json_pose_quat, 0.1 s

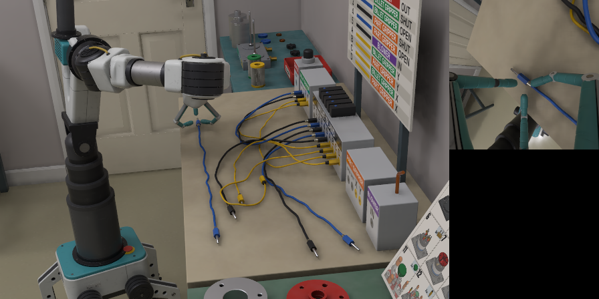R 390 -64 10, 17 50 -85, -26 -81 -53, 30, tips 0 -21 167, 18 11 167, -18 11 168. Base. Camera -250 -1905 877, 33 83 -45, 91 -40 -6
{"arm": {"position": [0.390, -0.064, 0.010], "rotation": [0.273, -0.949, 0.149, -0.045], "gripper": 0.030, "thumb": [0.000, -0.021, 0.167], "index": [0.018, 0.011, 0.167], "middle": [-0.018, 0.011, 0.168]}, "base": [0.000, 0.000, 0.000]}

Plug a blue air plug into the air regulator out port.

{"arm": {"position": [0.399, -0.050, -0.006], "rotation": [0.274, -0.949, 0.149, -0.047], "gripper": 0.025, "thumb": [0.000, -0.019, 0.166], "index": [0.015, 0.009, 0.165], "middle": [-0.015, 0.009, 0.166]}}
